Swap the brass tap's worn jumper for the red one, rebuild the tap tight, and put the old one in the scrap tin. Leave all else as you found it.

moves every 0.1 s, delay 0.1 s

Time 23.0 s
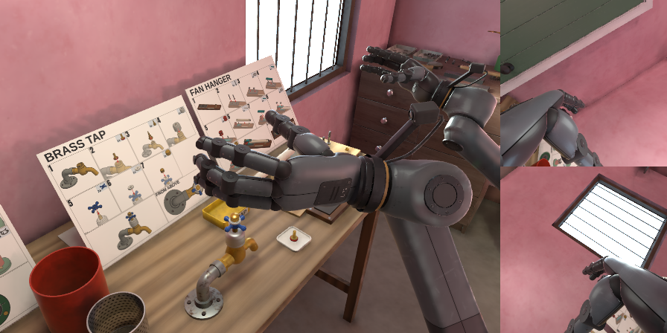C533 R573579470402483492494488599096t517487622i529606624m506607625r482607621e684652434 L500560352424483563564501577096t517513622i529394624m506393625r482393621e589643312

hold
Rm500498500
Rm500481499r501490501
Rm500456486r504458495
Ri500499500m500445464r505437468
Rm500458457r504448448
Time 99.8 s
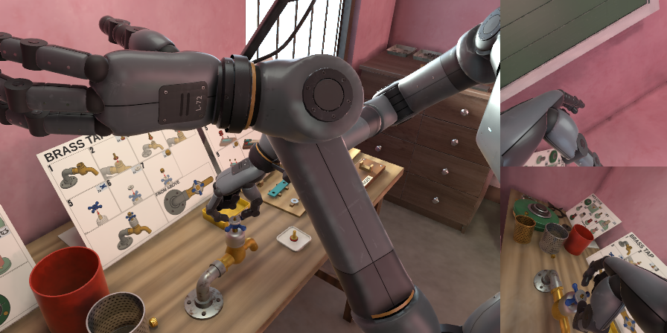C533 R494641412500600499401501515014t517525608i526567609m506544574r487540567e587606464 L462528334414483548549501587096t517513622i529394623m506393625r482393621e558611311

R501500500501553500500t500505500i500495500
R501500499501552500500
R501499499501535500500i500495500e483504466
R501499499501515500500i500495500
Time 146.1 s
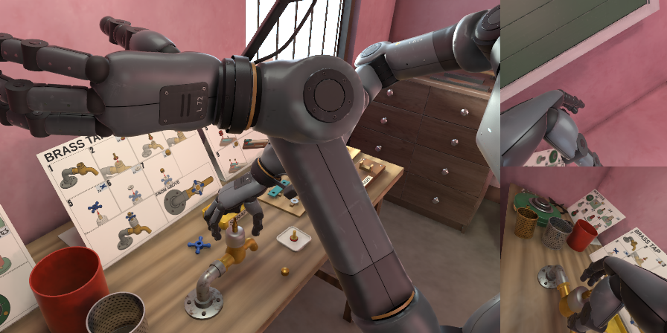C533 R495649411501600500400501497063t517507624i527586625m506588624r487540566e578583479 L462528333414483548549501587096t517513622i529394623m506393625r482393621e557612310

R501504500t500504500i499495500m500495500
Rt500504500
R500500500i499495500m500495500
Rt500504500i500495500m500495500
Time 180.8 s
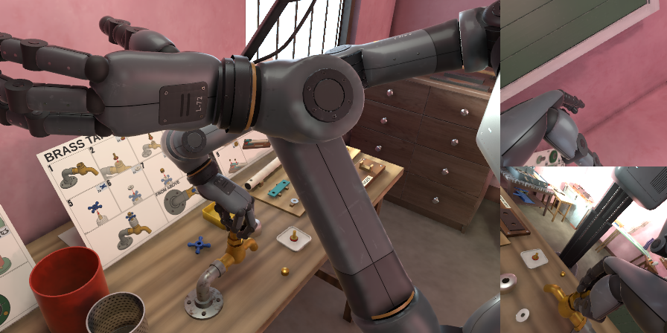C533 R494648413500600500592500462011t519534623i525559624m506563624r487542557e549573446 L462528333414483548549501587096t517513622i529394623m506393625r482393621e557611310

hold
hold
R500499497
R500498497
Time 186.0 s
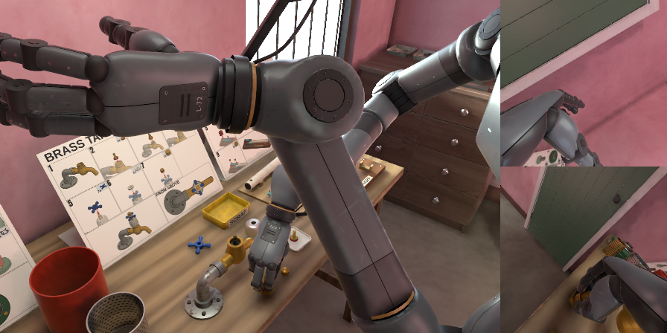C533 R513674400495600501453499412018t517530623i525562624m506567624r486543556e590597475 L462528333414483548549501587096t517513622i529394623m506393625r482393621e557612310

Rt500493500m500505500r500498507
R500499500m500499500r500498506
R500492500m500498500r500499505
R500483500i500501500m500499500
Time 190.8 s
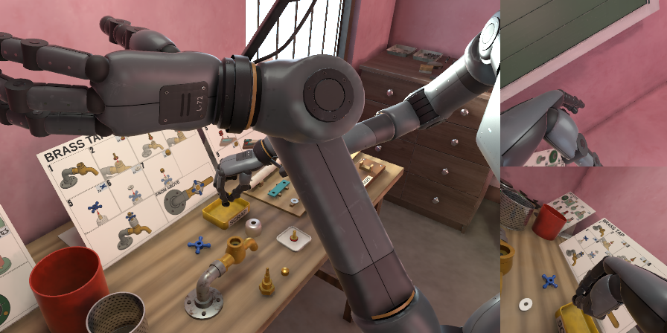C533 R488657452480598502402480501000t517538622i524553624m506551624r486542557e609605473 L462528334414483549549501587096t517513622i529394623m506393625r482393621e557612310

R493520529498507486500
R496517520499505489500
R498513511500502494500
R499508504500501498500
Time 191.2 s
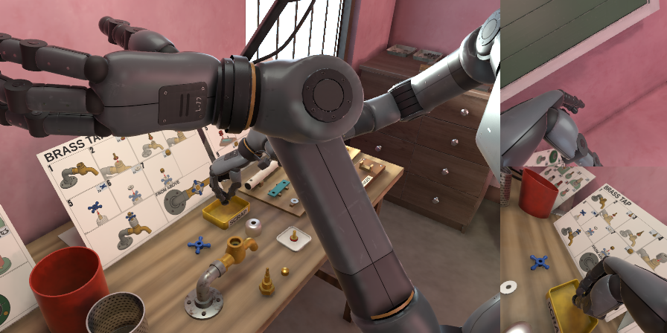C533 R486666463499600500400499510000t517538622i524553624m506551624r486542557e598601475 L462528333414483548549501587096t517513622i529394623m506393625r482393621e557612310

R500503501t500503499i500498499m500498499
R500500500r500500501
hold
hold
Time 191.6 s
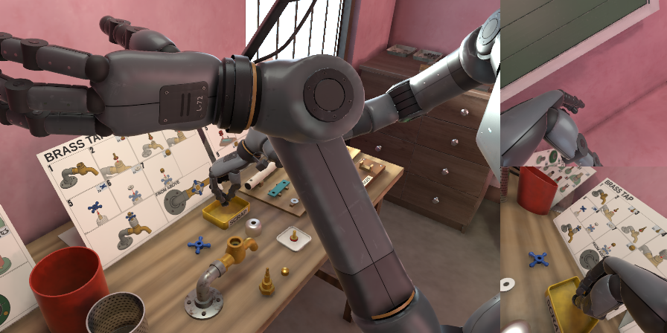C533 R486666464499600500401500510000t517538623i524554624m506551624r487542558e598601474 L462528333414483548549501587096t517513622i529394623m506393625r482393621e557612310

R500508500
R500516500
R501519500
R501516500e497502497
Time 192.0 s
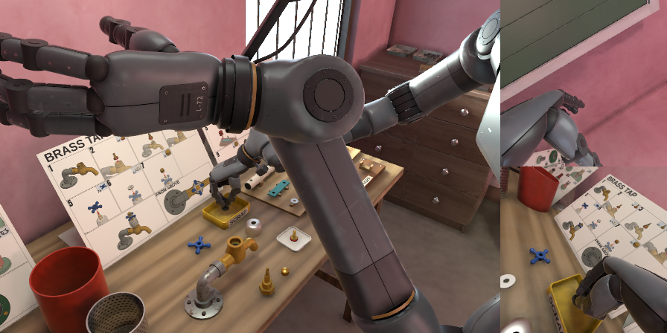C533 R486671464500600500401500510000t517538623i524554624m506551624r487543558e597602473 L462528334414483548549501587096t517513622i529394623m506393625r482393621e557612310

R501510500t500501500i500499500m500499500
Rt500499500i500501500m500501500
R500501499t500499500i500501500m500502500
Rt500498500i500502500m500502500
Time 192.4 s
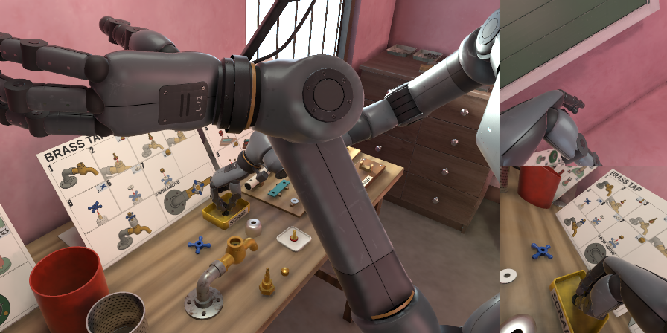C533 R486675464499600500401499510000t517537623i524555624m506552624r487543558e597603472 L462528334414483548549501587096t517513622i529394623m506393625r482393621e557612310

Rt500497500i500503500m500503500
Rt500494500i501507500m500508500r500499501
Rt500491500i501511500m500514500r500499504
Ri501509500r500498506
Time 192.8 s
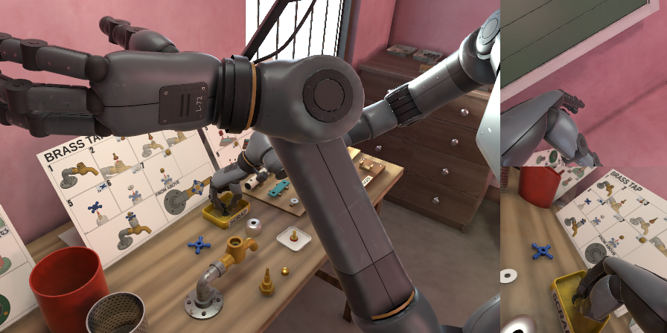C533 R486675464499600500401499510009t517532623i525560624m506557624r487542559e596603472 L462528333414483548549501587096t517513622i529394623m506393625r482393621e557612310

Rt500496500r500499506
R500499500r500499504
R500492500t500500501r500500503
R502485500
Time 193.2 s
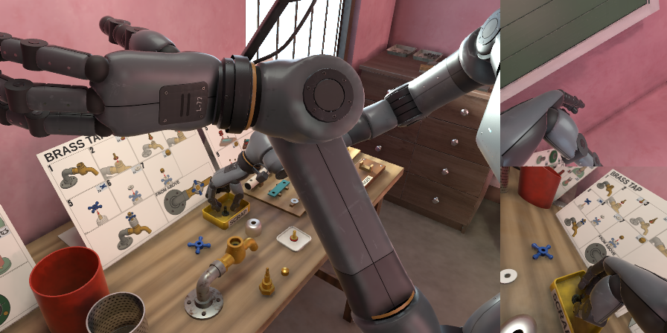C533 R486674464499600500401500510023t517527623i525567624m506567624r487540565e596603472 L462528333414483548549501587096t517513622i529394623m506393625r482393621e557612310

R512481494502499505500
R524480488503497511500
R533484483504496514500
R537489481505496515500
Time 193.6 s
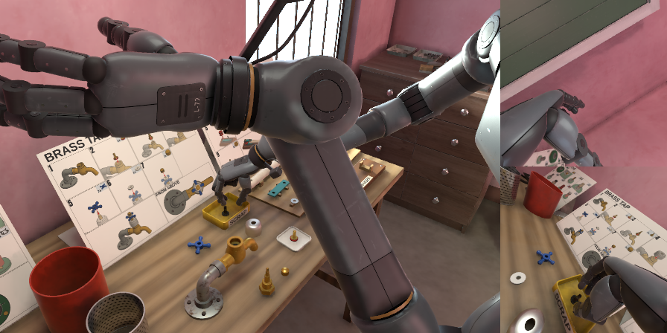C533 R494666460486599504401486506023t517527624i525567624m506567624r487540567e611604475 L462528334414483549549501587096t517513622i529394623m506393625r482393621e557612310

R540494478504495513500
R543497477503495509500
R543499476501494501500
R541500477500494494500
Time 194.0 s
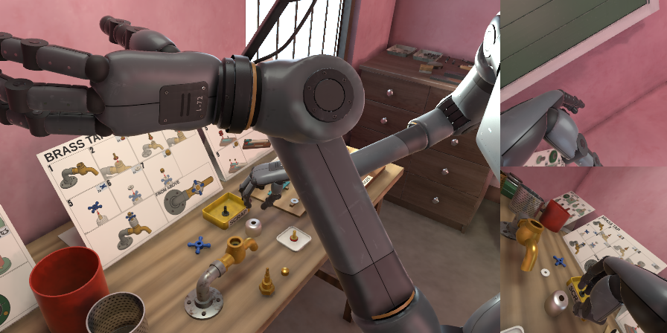C533 R511663450474596506403474498023t517527624i525567624m506567624r487540567e632607470 L462528333414483549549501587096t517513622i529394623m506393625r482393621e557612310

R537502478498495488500e512479519
R533505481497495485500
R529508484496496485500
R524511486497497487500
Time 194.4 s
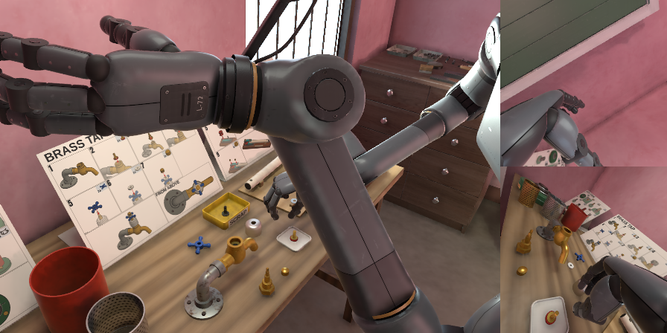C533 R527665442492600502401492492023t517527624i525567624m506567624r487540567e635599478 L462528334414483548549501587096t517513622i529394623m506393625r482393621e558611310

R515511491498498491500
R506509497
R502506499
R500503500
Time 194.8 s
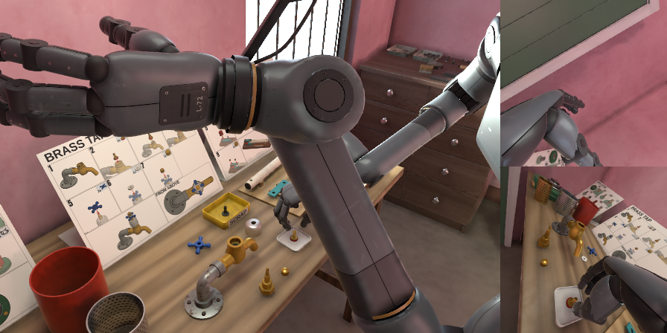C533 R531669440500600500400500490023t517527624i525567624m506567624r487540567e634598479 L462528333414483548549501587096t517513622i529394623m506393625r482393621e558611310

hold
hold
hold
R501505498
R502510498
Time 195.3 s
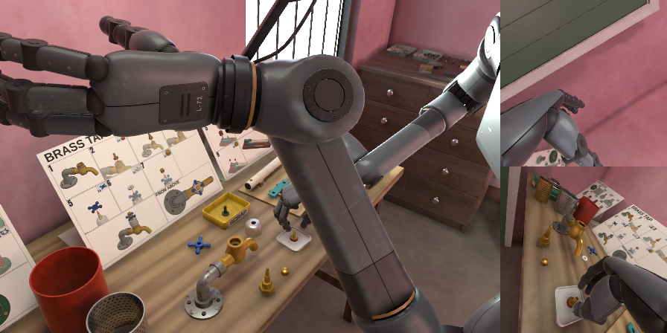C533 R531670440500600500400500490023t517527624i525567624m506567624r487540567e634599478 L462528333414483548549501587096t517513622i529394623m506393625r482393621e558611310

R501512499
R500510499t500503500i500499500m500497500
R500506499t500506500i500496500m500495500
R500503500
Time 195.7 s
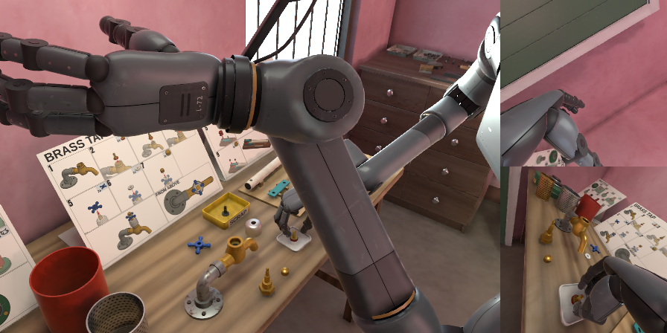C533 R531674439500600500400500490022t517528624i525567624m506566624r487540567e634600477 L462528334414483548549501587096t517513622i529394623m506393625r482393621e558611310

Rt500505500i500496500m500495500
Rt500505500i500496500m500495500
Rt500505500i500496500m500495500
Rt500505500i500496500m500495500
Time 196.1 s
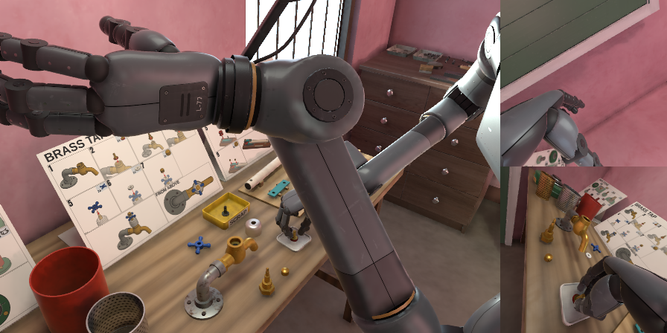C533 R531675439500600500400500490009t517535624i525561624m506559625r487540567e634601476 L462528334414483548549501587096t517513622i529394623m506393625r482393621e558611310

Rt500505500i500496500m500495500
Rt500505500i500496500m500495500
Rt500500499i500496501m500495500
Ri500495500
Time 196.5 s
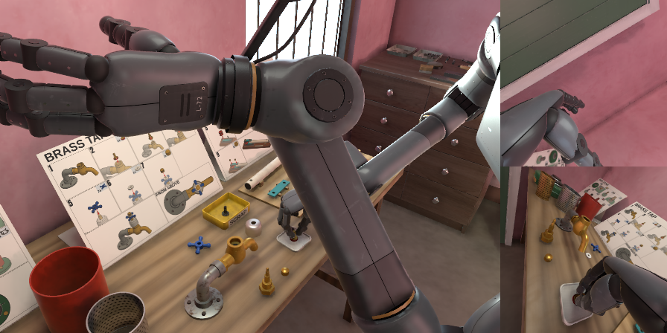C533 R531675439500600500400500490000t517539624i524557625m506554625r487540567e634601476 L462528334414483548549501587096t517513622i529394623m506393625r482393621e558611310

Rt500505499i500499500m500498499
Rt501511497i500499498m500498498r500500498
R500499500t501513497m500498498r500500497
R500493500t501510497i500497498m500497498
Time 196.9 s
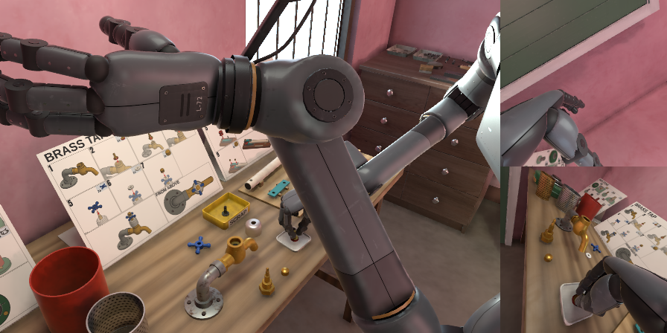C533 R531675439500600500400500490000t517541623i524556625m506553625r487541566e634601476 L462528333414483548549501587096t517513622i529394623m506393625r482393621e558611310

R499484498500500502500t500504499m500498499r500500497
R494476494500502508500r500500497
R487470489500504514500
R482469484499505516500t501504499r500500497
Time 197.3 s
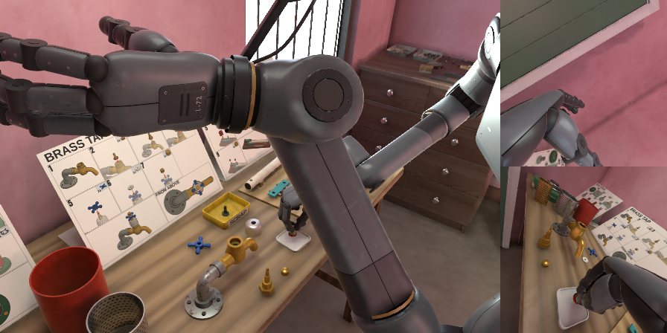C533 R530668438495600500401495491000t517542623i524557625m506552624r487541562e636600476 L462528334414483548549501587096t517513622i529394623m506393625r482393621e558611310

R477470481499505516500t501505498i500494498r500501498
R472472477499506513500t501506498r500501498
R467473475499506508500t501507498r500501498e478524477
R464475474499506500500t501505499r500501498e459520485
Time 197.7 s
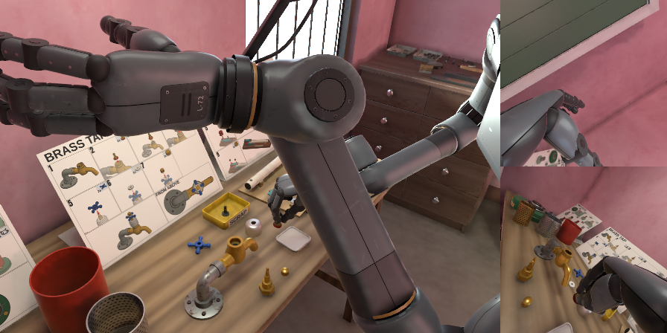C533 R518654428472596500404472501000t517542623i524557624m506551624r487541559e635612462 L463528334414483548549501587096t517513622i529394623m506393625r482393621e557612310

R463477474498506492500t501505498i500497499
R464481474498506487500t501506498m500498499
R466487474499505485500t501507498i500496499
R470496477500504485500t501507498
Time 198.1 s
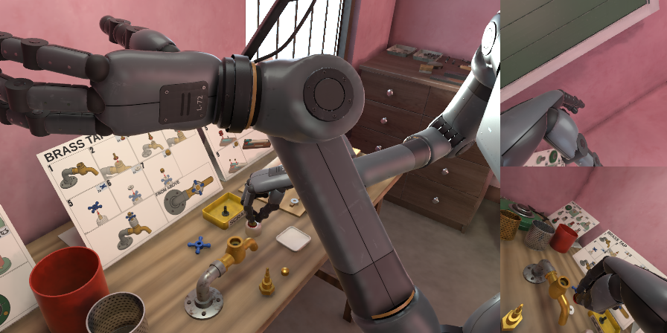C533 R504646419481598500402481509000t517543623i524557624m506551624r487542558e617616458 L462528334414483548549501587096t517513622i529394623m506393625r482393621e557611310

R476504481500503487500
R486508490500502492500r500501499
R495508497
R500505500500500499500t501505498
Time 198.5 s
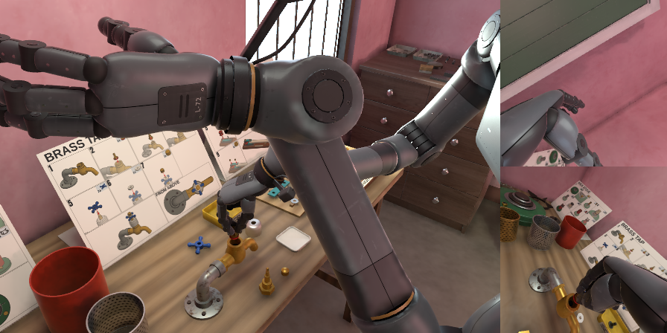C533 R495647410500600500401500514000t517543623i524558625m506551624r486543557e597617449 L462528333414483548549501587096t517513622i529394623m506393625r482393621e558611310

R501502501t501504499i500496499r500499501
hold
R500501500r500499502
hold
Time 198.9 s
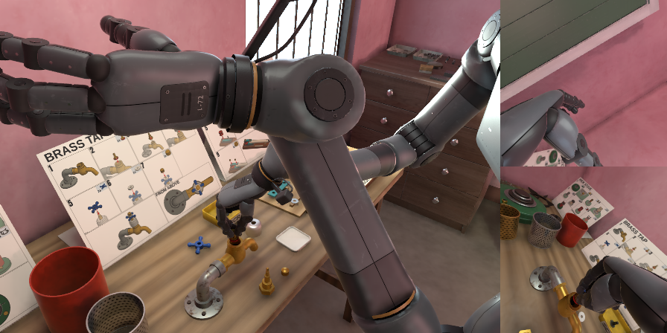C533 R495648411500600500401500514000t517543624i524557625m506551624r487542558e597617449 L462528334414483548549501587096t517513622i529394623m506393625r482393621e557611310

hold
R501500501499500501500
R503500501497500503500
R504500501495500505500
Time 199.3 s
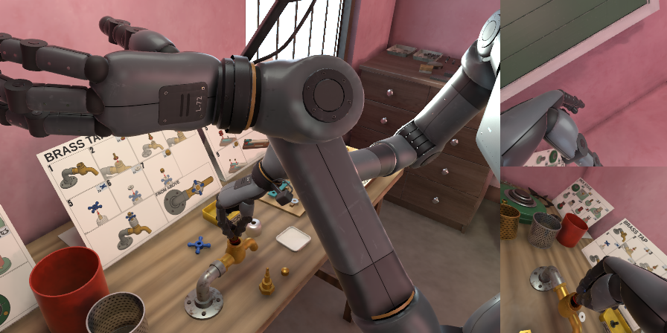C533 R495648411500600500401500514000t517543624i524557625m506551624r487542559e598617449 L462528333414483549549501587096t517513622i529394623m506393625r482393621e557611310

R503500500
hold
R500502500
R500504500
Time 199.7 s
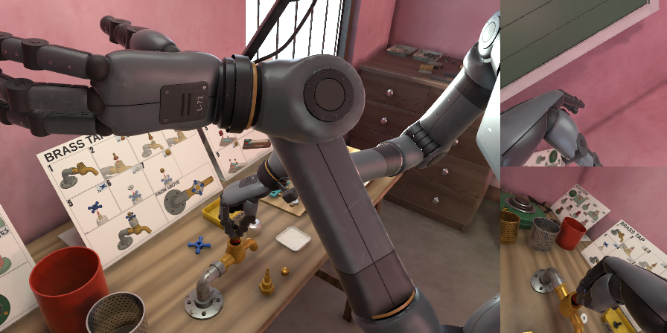C533 R496649411495600495401496514000t517543624i524557625m506551624r487542559e601618450 L462528334414483549549501587096t517513622i529394623m506393625r482393621e557611310

R500505500
R501505500
R501504500
R500504500
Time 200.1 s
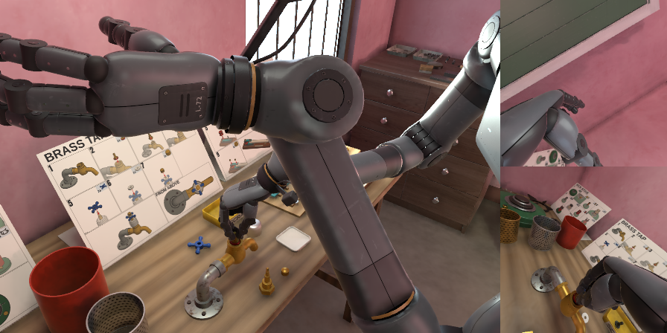C533 R496651411496600495401496514000t517543624i524557625m506551624r487542559e602618450 L462528333414483548549501587096t517513622i529394623m506393625r482393621e558611310

R500505500
R500505499
R500505500
R500504500
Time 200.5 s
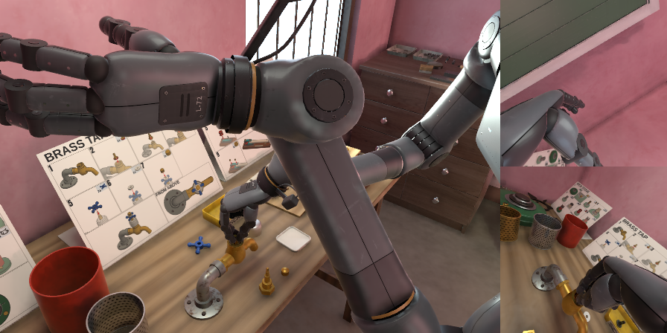C533 R496653411496600495401496514000t517543624i524557625m506551624r487542559e602618450 L462528333414483548549501587096t517513622i529394623m506393625r482393621e558611310

R500500500
Rt501506498
hold
Ri500496499
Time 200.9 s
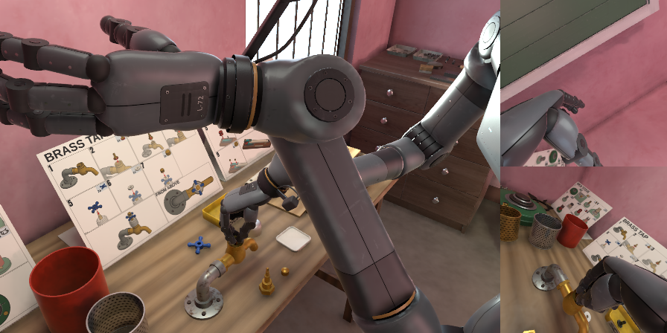C533 R496653411496600495401496514000t517543624i524557625m506551624r487542559e602618449 L462528333414483548549501587096t517513622i529394623m506393625r482393621e558612310

hold
hold
hold
Rt500503499i500497499m500501500
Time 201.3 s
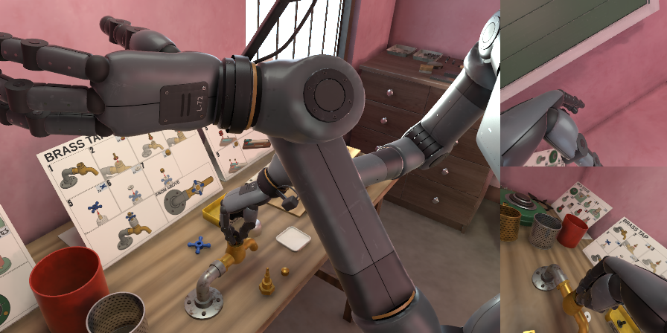C533 R496653411496600495401496514000t517543623i524557625m506551624r487542559e602618449 L462528333414483548549501587096t517513622i529394623m506393625r482393621e558612310

Rt500495500i500502499m500507501r500499504
Rt500486500i501508499m500514501r500499505
Rt500484500i501509500m500514501r500499506
Rt500488500i501508500m500513501r500499505
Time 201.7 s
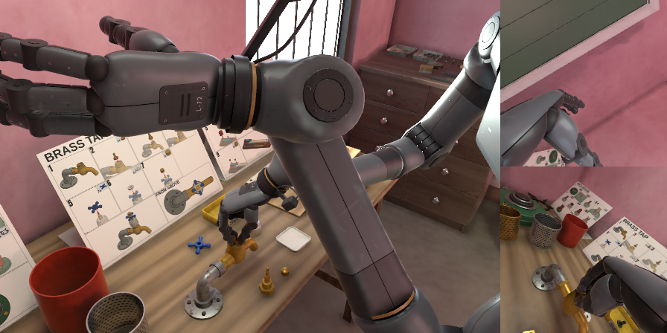C533 R496653411496600495401496514014t517532624i525564624m506562624r487541564e602618449 L462528334414483548549501587096t517513622i529394623m506393625r482393621e557611310

Ri500505500m500509500
Ri500502500m500503500
R500499500i500499500m500499500
R501494500
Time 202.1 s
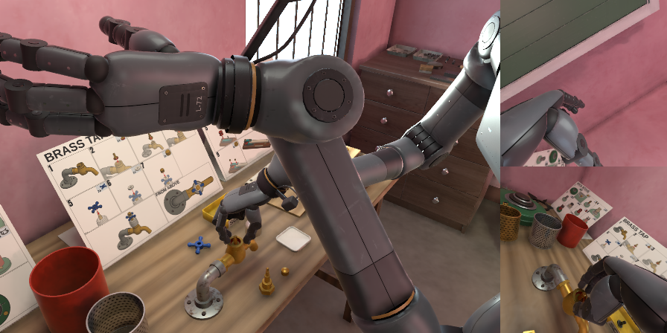C533 R496653411496600495401496514025t517527623i525568625m506569624r487540567e602618449 L462528333414483548549501587096t517513622i529394623m506393625r482393621e557611310

R501486500m500498500
R501481500500495501500
R503481499500488503500
R506486496500484504500
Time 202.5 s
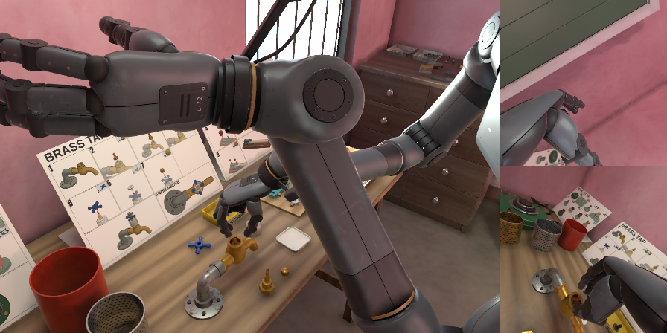C533 R496646410494600495400494506024t517527623i525567625m506567624r487540567e602617452 L462528333414483548549501587096t517513622i529394623m506393625r482393621e558611310

R510491494501482504500t500499500i500501500m500501500
R512496493501482504500
R512500492501482504500
R512504492502482503500t500498500i500502500m500502500
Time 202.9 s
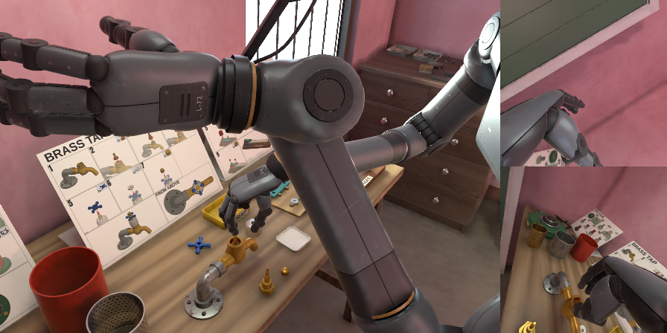C533 R501644407489599494403488479025t517526623i525568625m506568624r487540567e606614460 L462528334414483549549501587096t517513622i529394623m506393625r482393621e558612310

R511506493502482502500t500499500i500501500m500501500
R510507494502482501500t500497500i500503500m500503500
R509507494502482501500t500499500i500501500m500501500
R509508493503482500500t500497500i500502500m500502500
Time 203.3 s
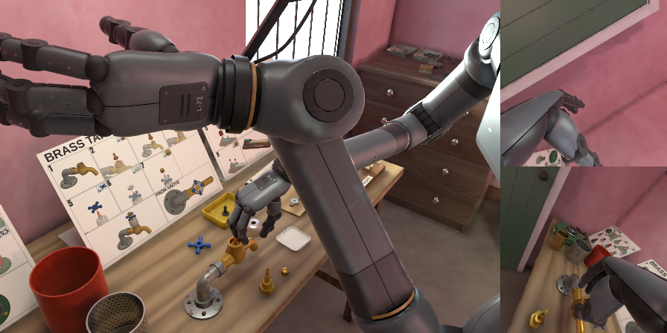C533 R505647405488599495413487453030t517524623i526570625m506570624r487540567e607610467 L462528334414483549549501587096t517513622i529394623m506393625r482393621e558612310

R508508493503482499500t500499500
R508509494503482497500t500498500i500502500m500502500
R508510494503482497500i500501500
R507511494502482496500
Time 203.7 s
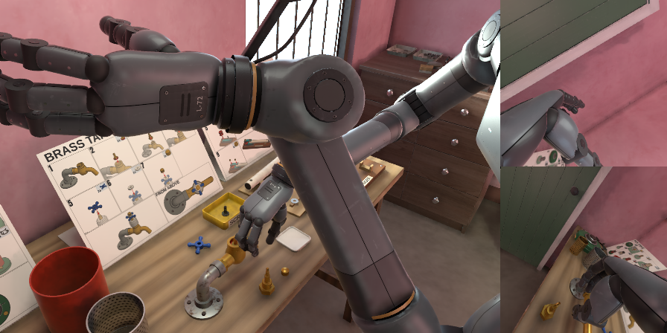C533 R508650402491600497426492433033t517522623i526572625m506572624r487540567e603605472 L462528333414483548549501587096t517513622i529394623m506393625r482393621e558611310

R507512495502482496500
R505512496502484496500
R504513496502485496500
R503511497501488497500
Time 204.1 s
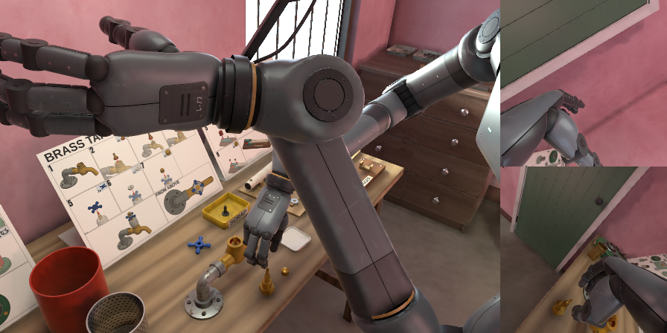C533 R511656400498600499445498416034t517522623i526572625m506572624r487540567e596600475 L462528334414483548549501587096t517513622i529394623m506393625r482393621e557611310

R501508499500493498500
R501506500
R500503500
hold
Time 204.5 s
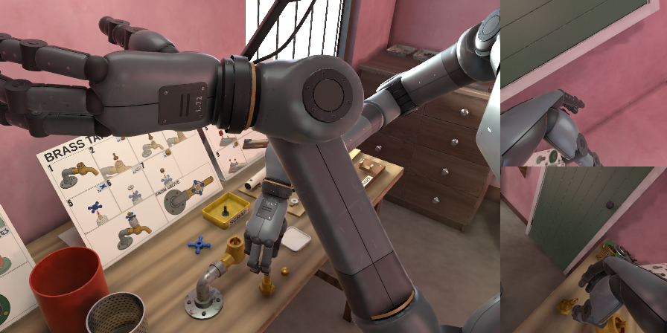C533 R512659400500600500453500412034t517522623i526572625m506572624r487540567e592598475 L462528333414483548549501587096t517513622i529394623m506393625r482393621e557611310

hold
R500501499
R502507500
R503513500
R502516500
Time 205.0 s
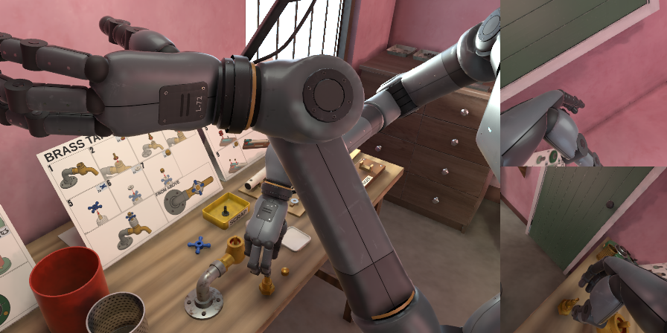C533 R512661400500600499453500412034t517522623i526572625m506572624r487540567e593599474 L462528333414483548549501587096t517513622i529394623m506393625r482393621e557611310

R501518500
R501520500
R500519500
R500516500
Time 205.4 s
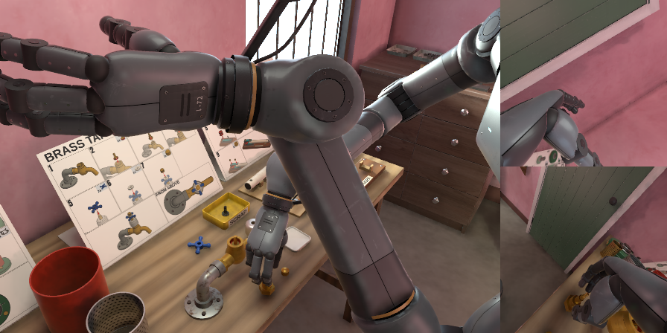C533 R513668400500600500453500412034t517522623i526572625m506572624r487540567e593601472 L462528334414483548549501587096t517513622i529394623m506393625r482393621e557611310

R500513500t500503500i500498500m500497500
R501508500t500505500i500495500m500495500
hold
R500501500t500504500i500495500m500495500
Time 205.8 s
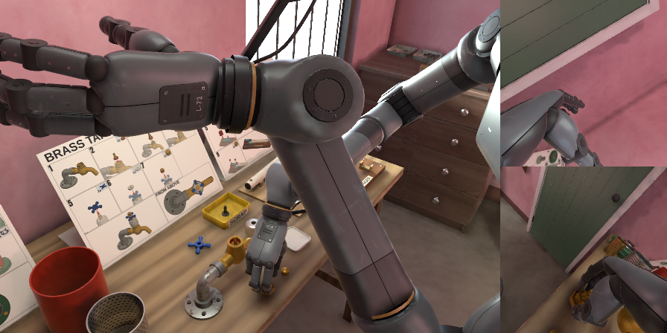C533 R513674400500600499453500412029t517524623i526570625m506570624r487540567e593603471 L462528334414483548549501587096t517513622i529394623m506393625r482393621e557611310

Rt500504500i500495500m500495500
Ri500495500m500495500
Rt500503500i500495500m500501500
Rt500504500i500495500m500502500
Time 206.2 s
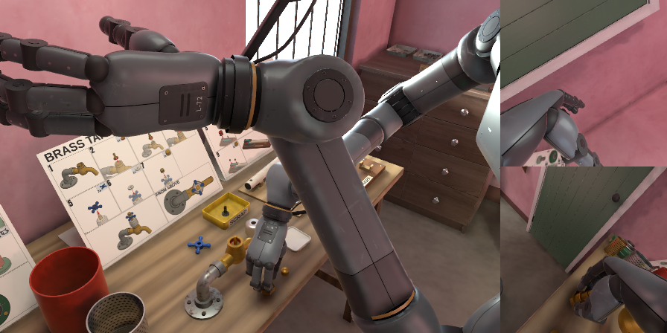C533 R513674400500600499453500412018t517529623i525563625m506564625r487540567e593603471 L462528333414483548549501587096t517513622i529394623m506393625r482393621e558611310

Rt500504500i500495500
Rt500501500i500499500m500499500
Rt501505499i500497499m500496499r500500499
R500499500t501510497i500495498m500494498r500500497
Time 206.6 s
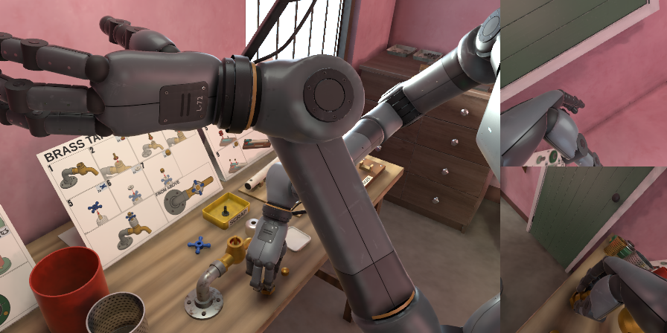C533 R513674400500600499453500412016t517530624i525561625m506565625r487540567e593603471 L462528333414483548549501587096t517513622i529394623m506393625r482393621e558611310

R500494500t501513496i499493498m500494498
R500488500501498501500t501511496i500494498r500500497
R500484500500493503500t501512497i499493498m500493498r500500497
R501483500500489504500t501511497r500500497
